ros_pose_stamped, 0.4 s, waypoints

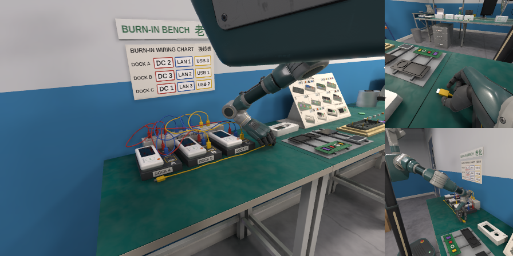R 306 -529 18, -17 -55 -82, -95 30 0, 14, tips 15 26 125, 15 67 126, 7 44 74, -10 40 66, -21 39 60. Base. Camera -6 211 345, 70 -64 -31, -69 -72 -7
pose: {position: {x: 0.3058, y: -0.5295, z: 0.0178}, orientation: {x: 0.563, y: -0.770, z: 0.176, w: 0.243}}
gripper: {position: 0.0141}
thumb: {thumb_x: 0.0147, thumb_y: 0.0264, thumb_z: 0.1246}
index: {index_x: 0.0152, index_y: 0.0670, index_z: 0.1255}
middle: {middle_x: 0.0067, middle_y: 0.0439, middle_z: 0.0739}
ring: {ring_x: -0.0097, ring_y: 0.0397, ring_z: 0.0657}
little: {little_x: -0.0214, little_y: 0.0392, little_z: 0.0596}
base: {forward: 0.0000, left: 0.0000, turn_left: 0.000}

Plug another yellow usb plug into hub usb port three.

pose: {position: {x: 0.3059, y: -0.5323, z: 0.0098}, orientation: {x: 0.564, y: -0.770, z: 0.177, w: 0.242}}
gripper: {position: 0.0000}
thumb: {thumb_x: 0.0148, thumb_y: 0.0319, thumb_z: 0.1244}
index: {index_x: 0.0154, index_y: 0.0620, index_z: 0.1255}
middle: {middle_x: 0.0066, middle_y: 0.0432, middle_z: 0.0734}
ring: {ring_x: -0.0097, ring_y: 0.0399, ring_z: 0.0645}
little: {little_x: -0.0212, little_y: 0.0393, little_z: 0.0588}
